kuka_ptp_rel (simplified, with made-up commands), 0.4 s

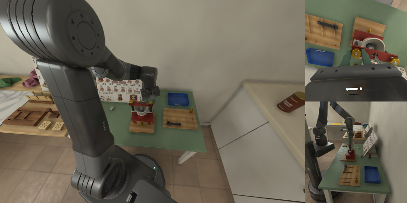R joints 78 30 96 0 54 -32, 88 -440 242, 0 0 -100, 72 70 0, 32. Torso joints 489. Base. Head -61 50. Camera -134 -69 776, 31 -56 -77, -88 -48 0

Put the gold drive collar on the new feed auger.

PTP_REL {A1 -0.03, A2 -0.48, A3 -0.06, A4 -0.01, A5 0.50, A6 0.03}
GRIP(39.0)
